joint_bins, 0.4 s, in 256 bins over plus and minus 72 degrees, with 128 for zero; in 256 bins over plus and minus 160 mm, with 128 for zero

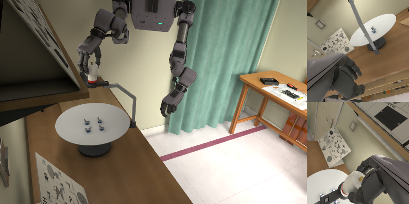R joints 64 -10 54 -26 -87 32, 736 -227 452, 0 0 -100, 86 -51 0, 45, tips 15 15 124, 23 76 125, 5 74 125, -12 43 56, -28 40 51. L joints 37 -7 67 19 -77 -43, 648 139 204, 0 0 -100, -70 72 0, 23, tips 15 -28 124, 22 -66 125, 5 -65 125, -11 -40 66, -27 -38 60. Torso joints 630. Base. Camera 1672 52 857, -87 1 -50, -4 100 9

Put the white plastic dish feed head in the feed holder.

126 128 130 128 128 127 82 128 128 128 128 128 128 128 128 128 128 128 128 128 128 128 128 128 128 128 128 128 61 128 128 128 128 128 128 128 128 128 128 128 128 128 128 128 128 128 128 128
